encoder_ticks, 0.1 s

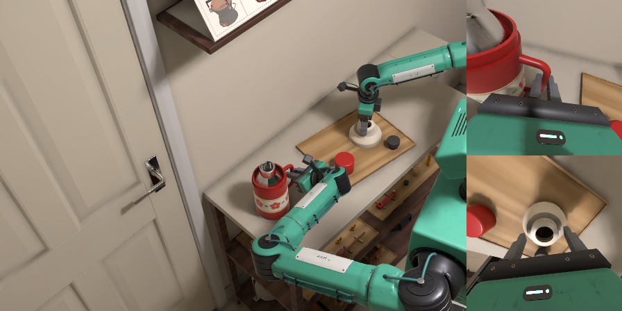R joints 86 77 -100 108 -95 77 -162, 498 -462 79, 0 0 -100, 24 -97 0, 80. L joints 76 4 -104 96 10 -78 99, 622 -144 91, 86 -19 -47, -21 -98 0, 12. Torso joints 605. Base. Camera -11 914 1619, 42 -51 -75, -85 -52 -12
3029,2922,907,3281,963,2925,210,80,2908,2089,862,3137,2162,1160,3174,12,605,0,0,2048

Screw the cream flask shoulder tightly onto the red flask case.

3014,2918,903,3275,954,2907,211,80,2909,2088,861,3137,2162,1156,3171,7,605,0,0,2048
